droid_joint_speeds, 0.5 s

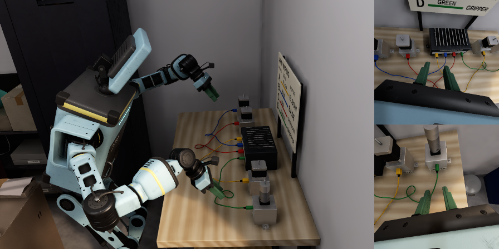R joints 96 61 -68 113 -120 70 40, 578 -293 130, 58 11 -81, 20 -98 1, 30. L joints 107 55 -57 118 -109 90 46, 542 246 270, 60 -14 -79, -21 -98 1, 34. Torso joints 423. Base. Camera 642 -1242 938, -15 87 -48, 99 12 -8

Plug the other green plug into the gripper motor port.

[0.03, 0.57, 0.22, 0.57, 0.58, -0.03, -0.38, 0.73, 0.00, 0.00, 0.00, 0.00, 0.00, 0.00, 0.00, 0.69, 0.000, 0.000, 0.000, 0.000]
